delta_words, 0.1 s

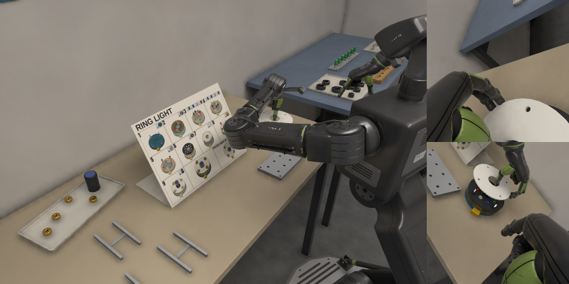R 550 574 1178, -1 100 -1, -98 -1 22, 72, tips 15 -12 123, 15 105 124, 7 44 75, -10 40 67, -21 39 59. L 252 677 1241, -1 100 10, -20 9 -98, 48, tips 15 -15 125, 24 -78 125, 6 -78 126, -10 -42 57, -22 -41 52. Base. Camera 1614, -1 55 83, 100 2 0

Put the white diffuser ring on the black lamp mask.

R right 0 open 1t501500500i500500501m500500500r500500500l500500500 L right 4 down 9 away 6 tipaway 0 close 15t500492499i500504500m500503500r500500500l501500501 B500500500
